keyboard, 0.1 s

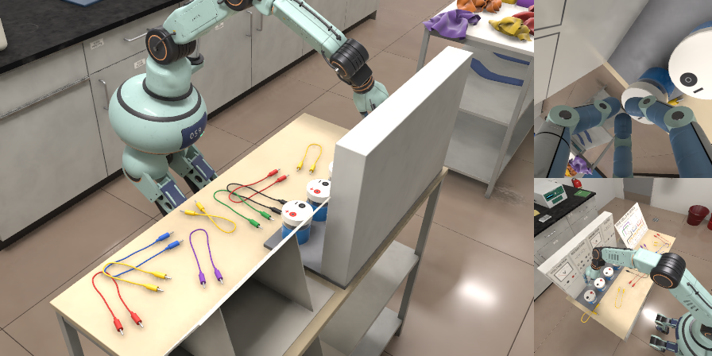R 345 811 1318, 51 84 20, -79 37 48, 7, tips 0 -12 147, 10 5 146, -10 5 146. Base. Camera 984, 1 61 79, 100 -2 0

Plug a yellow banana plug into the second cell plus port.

> a4 r2 w2 k3 q4 z19
